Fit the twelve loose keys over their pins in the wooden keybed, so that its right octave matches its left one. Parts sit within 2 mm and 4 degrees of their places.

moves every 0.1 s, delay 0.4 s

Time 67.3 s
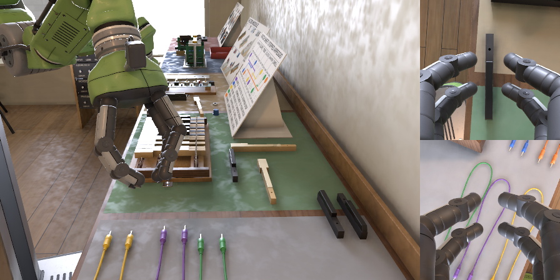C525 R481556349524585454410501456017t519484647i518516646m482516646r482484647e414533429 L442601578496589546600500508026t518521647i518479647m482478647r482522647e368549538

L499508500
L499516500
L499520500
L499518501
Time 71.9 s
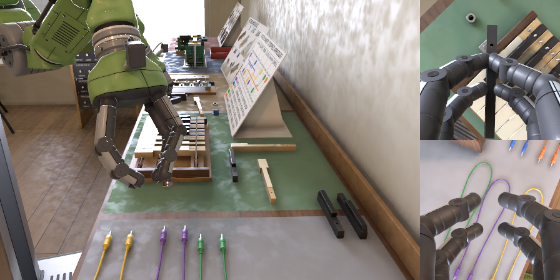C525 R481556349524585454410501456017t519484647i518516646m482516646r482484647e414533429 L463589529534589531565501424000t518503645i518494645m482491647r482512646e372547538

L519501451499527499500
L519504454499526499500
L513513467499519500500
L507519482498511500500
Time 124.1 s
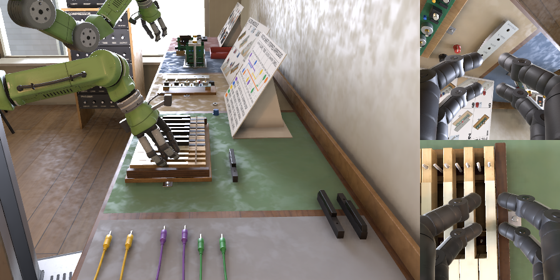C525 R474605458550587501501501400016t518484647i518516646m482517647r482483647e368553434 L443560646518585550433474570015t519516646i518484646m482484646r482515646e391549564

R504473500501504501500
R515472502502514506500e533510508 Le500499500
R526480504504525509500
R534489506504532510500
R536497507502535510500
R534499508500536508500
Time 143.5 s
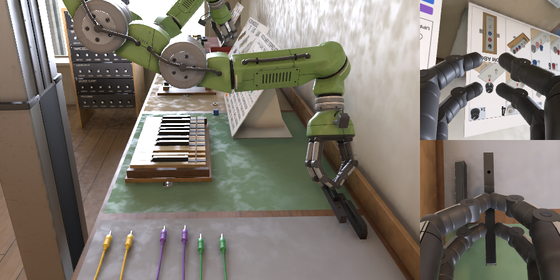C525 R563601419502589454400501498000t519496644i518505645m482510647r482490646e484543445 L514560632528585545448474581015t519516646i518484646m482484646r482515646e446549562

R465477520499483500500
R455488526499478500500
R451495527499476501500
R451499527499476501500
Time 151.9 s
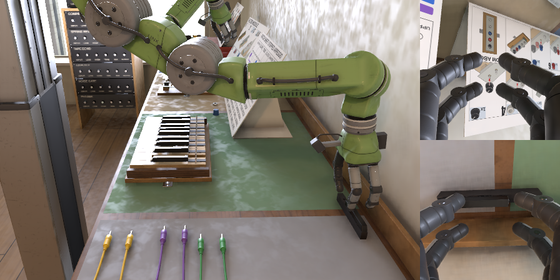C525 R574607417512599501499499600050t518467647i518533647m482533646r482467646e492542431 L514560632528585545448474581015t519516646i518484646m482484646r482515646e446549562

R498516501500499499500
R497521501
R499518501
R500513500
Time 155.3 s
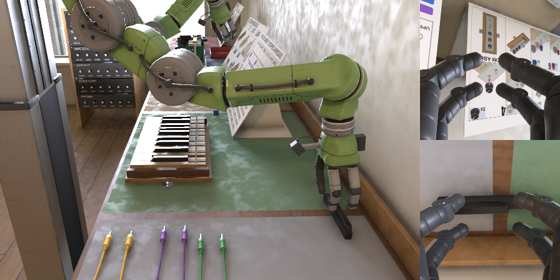C525 R564608417512599501498500600050t518467647i518533647m482533646r482467646e482548432 L514560632528585545448474581015t519516646i518484646m482484646r482515646e446548562

R500477497497474501500t500514496i500479494m500478494r500522494
R500487496496467501500t500503500i500497500m500498500r500502500
R501495495496466501500t500505500i500493499m500493499r500507499
R501499495496466501500t500514496i500481493m500481493r500519493
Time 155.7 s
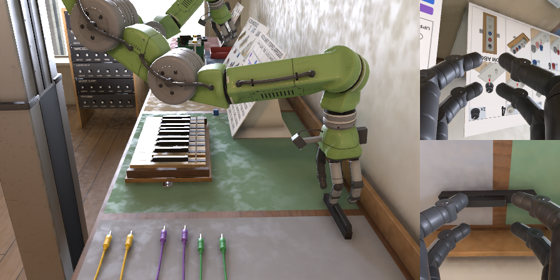C525 R564601417512599500493501600035t518475647i518526647m482527647r482473646e483546432 L514560632528585545448474581015t519516646i518484646m482484646r482515646e446548562

R501499495497465502500t500498501i500504502m500503502r500496502
R500499495497465503500m500509503r500491503
R501499496497465503500
R501499496497465503500
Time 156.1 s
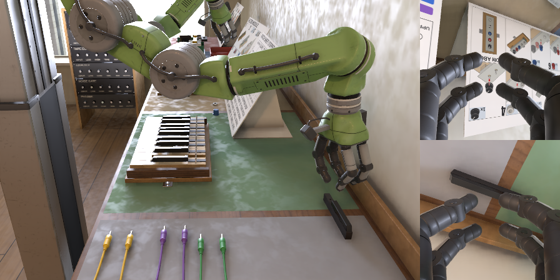C525 R565597415511599500450505586019t518481645i518516645m482517645r482483645e485543431 L514560632528585545448474581015t519516646i518484646m482484646r482515646e446548562

R501500496498465503500
R501502496499466504500
R501506496500468504500
R500514497500476503500
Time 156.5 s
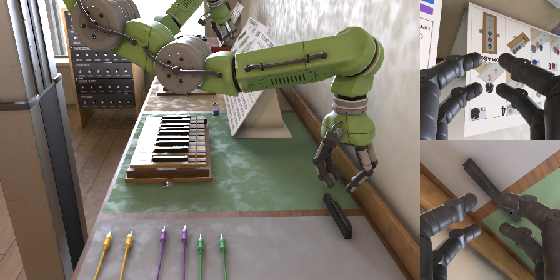C525 R566596412507600501414505550025t518479646i518520647m482520646r482480646e488539430 L514560632528585545448474581015t519516646i518484646m482484646r482515646e446548562

R499520498500486501500
R498515499
hold
hold
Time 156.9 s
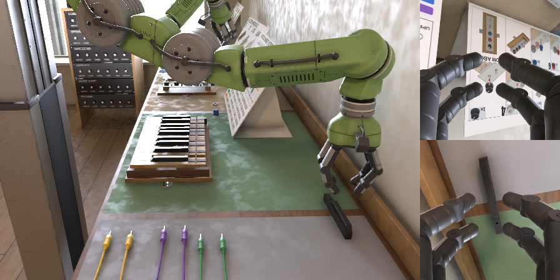C525 R567599411500600501400500505027t518478647i518521647m482521646r482479646e492535429 L514560632528585545448474581015t519516646i518484646m482484646r482515646e446548562

hold
R500508500
R500517499
R499520499
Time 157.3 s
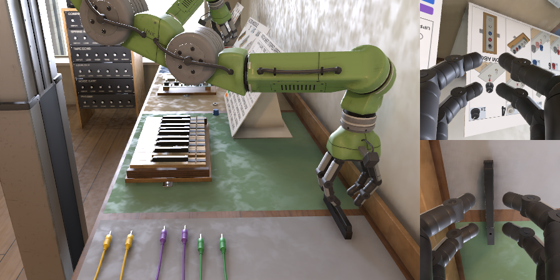C525 R567604410500600501400500498027t518478647i518521647m482521646r482479646e492536428 L514560632528585545448474581015t519516646i518484646m482484646r482515646e446548562

R500518499
R499513500
R499508500
hold
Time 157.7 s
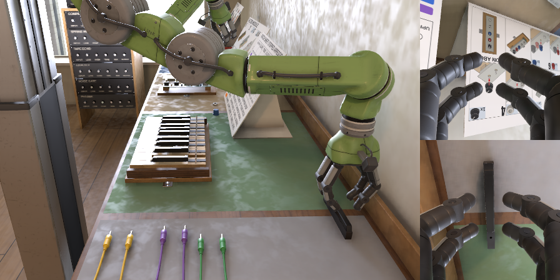C525 R567608410500600501400500498027t518478647i518521647m482521646r482479646e493536428 L514560632528585545448474581015t519516646i518484646m482484646r482515646e446548562

hold
R499499500
hold
R499499500500499500500t500503500i500496499m500498500r500502500
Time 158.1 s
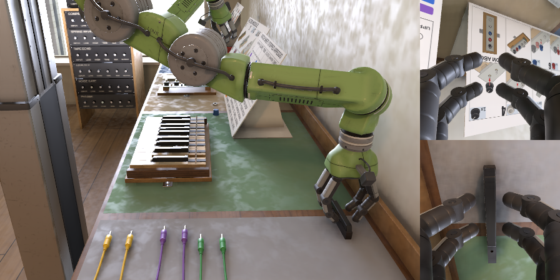C525 R567614410500600501400500498027t518478647i518521647m482521646r482479646e493537428 L514560632528585545448474581015t519516646i518484646m482484646r482515646e446548562

Rt500505500i500494499m500496500r500504500
R498499500t500505500i500494500
Rt500505500i500496500m500496500r500504500
Rt500505500i500496500m500496500r500504500
Rt500505500i500495500m500496500r500504500
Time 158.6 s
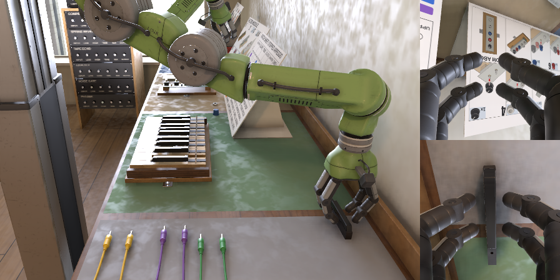C525 R567614410500600501400500497023t518480647i518519647m482520646r482480646e493536428 L514560632528585545448474581015t519516646i518484646m482484646r482515646e446548562

Rt500505500m500496500r500504500
Rt500503500i500500501m500496500r500504500
R499498500t500499500i500501500m500496501r500504501
R499494500i500500499m500501500r500504500
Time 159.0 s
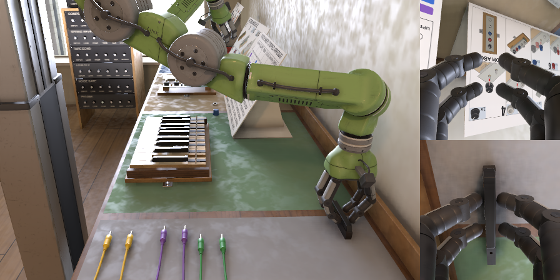C525 R567614410500600501400500497011t518487647i518514646m482516646r482484646e493537428 L514560632528585545448474581015t519516646i518484646m482484646r482515646e446548562

R499487500t500507497i500489496m500492497r500508497
R498477500t500520490i500472486m500475486r500524486
R498472500t500529483i500460474m500461474r500537474
R498479500t500531481i500458470m500458471r500540471
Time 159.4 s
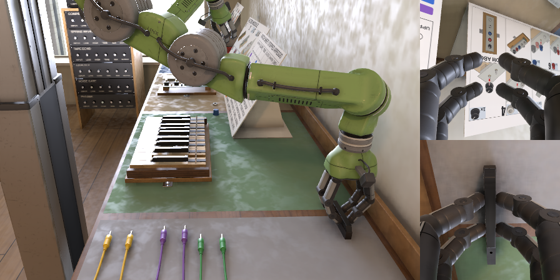C525 R567613410500600501400500497010t519487647i518514647m482513647r482488647e493537428 L514560632528585545448474581015t519516646i518484646m482484646r482515646e446548562

R499491500m500459471r500539472
Rm500460472
Ri500458470
R498497501
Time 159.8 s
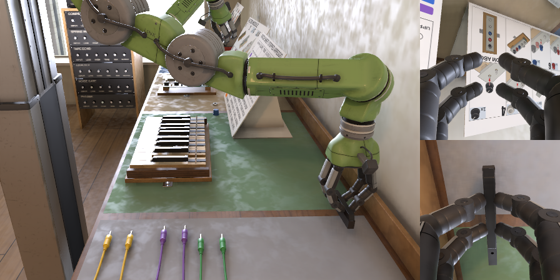C525 R567604410500600501400500497005t519490646i518511646m482511646r482491645e492536428 L514560632528585545448474581015t519516646i518484646m482484646r482515646e446548562

R496483503500502500500
R492470508500505500500
R481470520500510500500
R469480533500516501500
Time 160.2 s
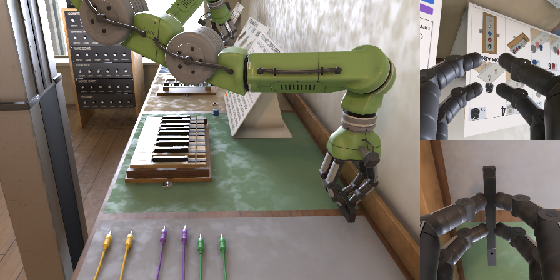C525 R567604410500600501400500497004t519491646i518511646m482511646r482491645e492536428 L514560632528585545448474581015t519516646i518484646m482484646r482515646e446548562

R460490540500520501500
R457495541500522501500
R455499540500523501500
R455500538500523502500
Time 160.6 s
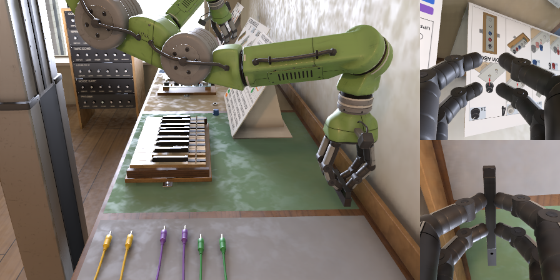C525 R562594416500600501400500507004t519491646i518511646m482511646r482491645e484540433 L514560632528585545448474581015t519516646i518484646m482484646r482515646e446548562

R454501536500523502500
R452502534501523502500
R450502532501523501500e457507509 Le501501500
R449501531501524501500
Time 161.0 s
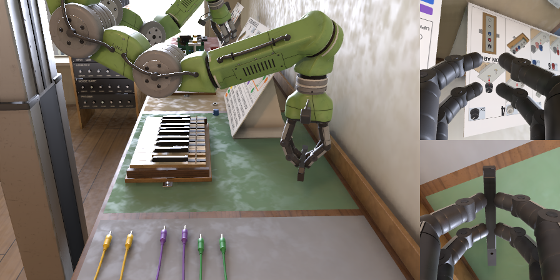C525 R544592432501600500408501538004t519491646i518511646m482511646r482491645e468548440 L514560632528585545448474581015t519516646i518484646m482484646r482515646e446548562

R448500529500524502500
R448500528500524502500i500458469r500538473
R447500526501524502500
R446501524501525502500
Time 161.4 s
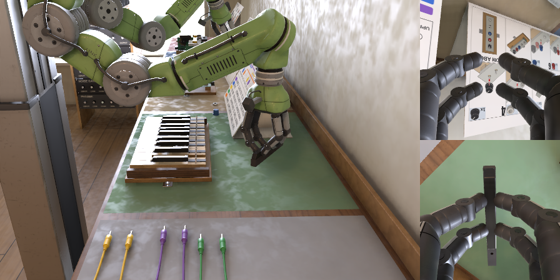C525 R524592446501600500425501566004t519491646i518511646m482511646r482491645e449552444 L514560632528585545448474581015t519516646i518484646m482484646r482515646e446548562

R445501521501525502500
R445501519500525501500
R444502516500526501500
R447506514501525502500
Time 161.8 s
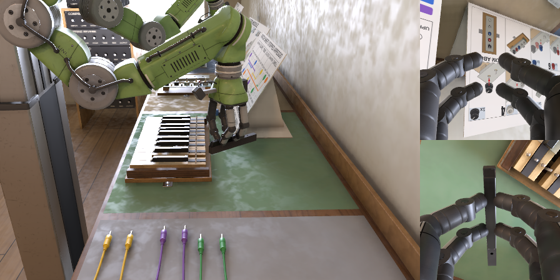C525 R503592458500600500452500588004t519491646i518511646m482511646r482491645e431555443 L514560632528585545448474581015t519516646i518484646m482484646r482515646e446548562

R462515509501517502500
R479522504501509501500
R492517501
R498507500
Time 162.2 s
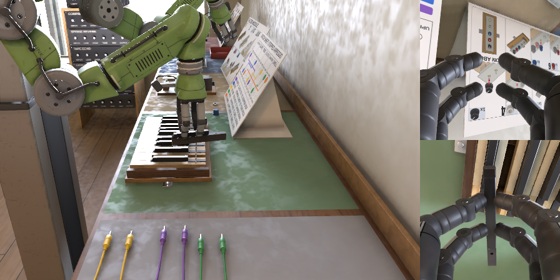C525 R480592466500600500486500599004t519491646i518511646m482511646r482491645e414557435 L514560632528585545448474581015t519516646i518484646m482484646r482515646e446548562

hold
hold
R497502499500500501500
R497505499
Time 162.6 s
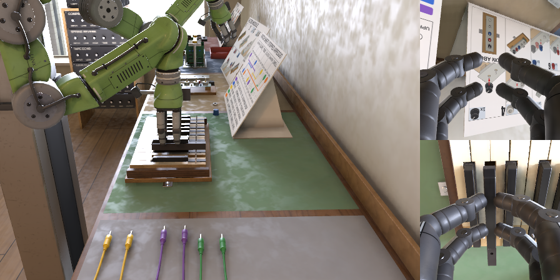C525 R473599468500600501498499600004t519491646i518511646m482511646r482491645e411561432 L514560632528585545448474582015t519516646i518484646m482484646r482515646e446548562

R499507499t500530481i500457468m500460473r500538474
R500506500
R499504501
R498502501
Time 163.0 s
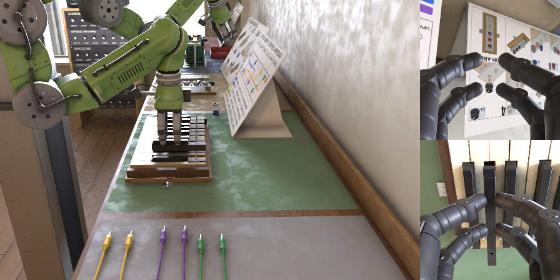C525 R472600468498600501498499600004t519491646i518511646m482511646r482491645e411561432 L514560632528585545448474582015t519516646i518484646m482484646r482515646e446548562

R498502500
R498503499
R499505499
R499506499500500500500
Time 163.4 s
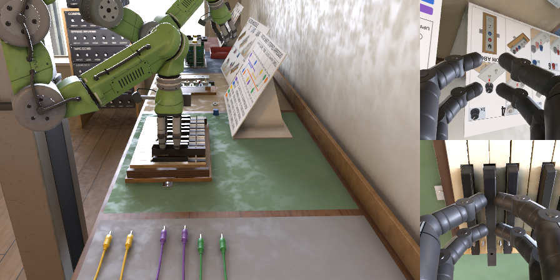C525 R472602469498600501498499600004t519491646i518511646m482511646r482490645e411562432 L514560632528585545448474582015t519516646i518484646m482484646r482515646e446548562

R498505499500501499500
R498503499500500497500
hold
hold
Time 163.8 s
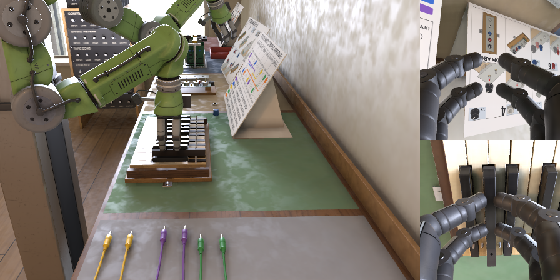C525 R472604468498600501498499600004t519491646i518511646m482511646r482490645e410562432 L514560632528585545448474581015t519516646i518484646m482484646r482515646e446548562

hold
hold
Rt500516492i500475487m500478489r500521490
Rt500499500i500499500m500499500r500501500
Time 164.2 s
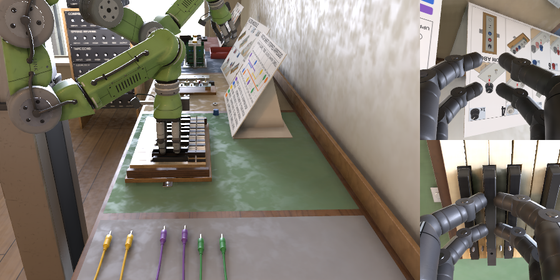C525 R472605468501600501498499600004t519491646i518511646m482511646r482491645e409562430 L514560632528585545448474581015t519516646i518484646m482484646r482515646e446548562

Ri500501500m500501500r500499500
Rt500499500i500501500m500501500
Rt500499499i500501499m500501499r500499499
Ri500501499m500501499
Rt500499499r500499499
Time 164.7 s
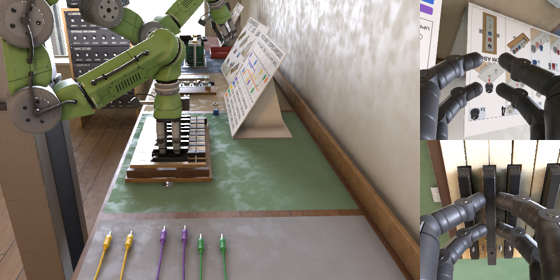C525 R472605468501600501498499600008t519488646i518513647m482513646r482488646e409562430 L514560632528585545448474582015t519516646i518484646m482484646r482515646e446548562

Rt500499500i500501500r500499500
hold
Rt500499501m500501501r500498501
Rt500498501i500501501r500498501
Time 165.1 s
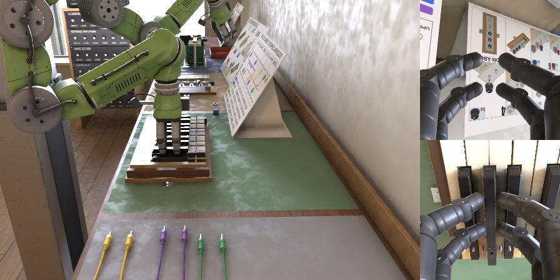C525 R472605468501600501498499600011t519487645i518514646m482514646r482487645e409562430 L514560632528585545448474581015t519516646i518484646m482484646r482515646e446548562

Rr500498501
hold
R499495499t500495500i500505500m500505500r500495500
R499486499r500495500
R499473499500500497500m500504500
R498460499500500491500
R497452499500500487500
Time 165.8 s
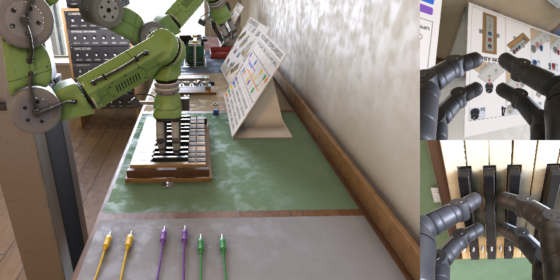C525 R472605468501600501498499600015t519484646i518516647m482515646r482485646e409562430 L514560632528585545448474581015t519516646i518484646m482484646r482515646e446548562

R496450499500500486500
R497461499501500489500
R499480500501500494500
hold
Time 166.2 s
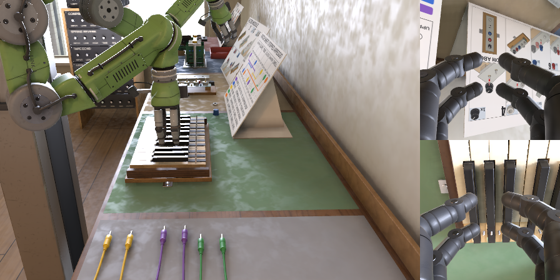C525 R472592468509600501498499600024t519480646i518520647m482520646r482480646e409559428 L514560632528585545448474582015t519516646i518484646m482484646r482515646e446548562

hold
hold
R499500499
hold
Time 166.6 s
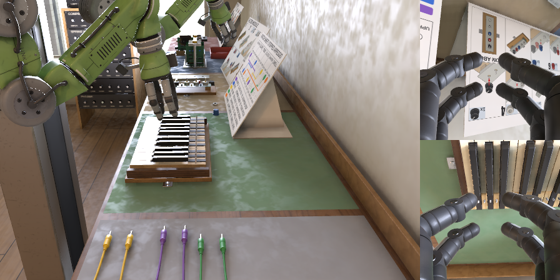C525 R472579468522598502498498600024t519480646i518520647m482520646r482480646e409556425 L514560632528585545448474581015t519516646i518484646m482484646r482515646e446548562

hold
hold
hold
hold
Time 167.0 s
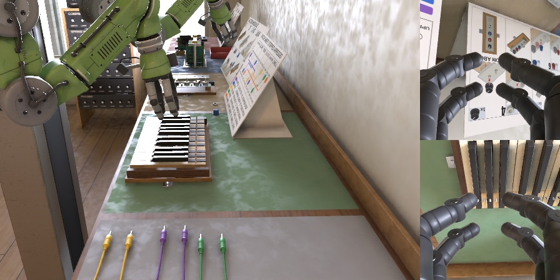C525 R472579468522598502498499600024t519480646i518520647m482520646r482480646e408556425 L514560632528585545448474582015t519516646i518484646m482484646r482515646e446548562

hold
hold
hold
hold
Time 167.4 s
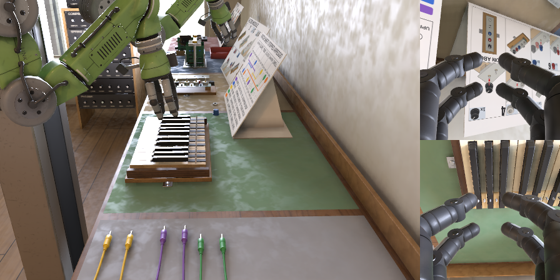C525 R472579468522598502498499600024t519480646i518520647m482520646r482480646e408556425 L514560632528585545448474581015t519516646i518484646m482484646r482515646e446548562

hold
hold
hold
hold
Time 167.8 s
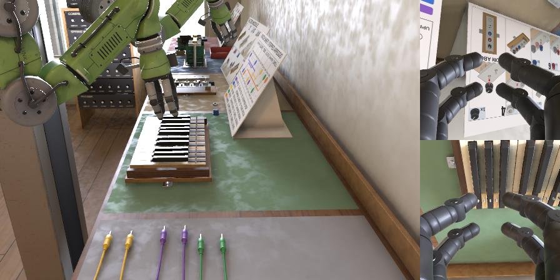C525 R472579468522598502498499600024t519480646i518520647m482520646r482480646e408556425 L514560632528585545448474581015t519516646i518484646m482484646r482515646e446548562

done
